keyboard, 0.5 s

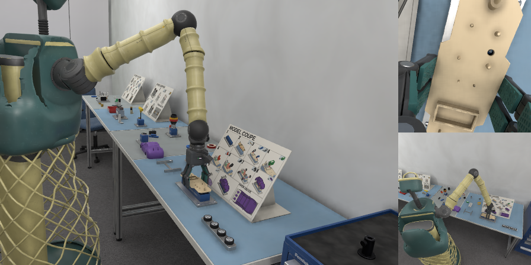R 17 568 1288, 1 100 0, -90 1 -44, 75. Base. Camera 1472, 1 26 97, 100 -6 0

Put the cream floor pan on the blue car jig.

> f4 x11
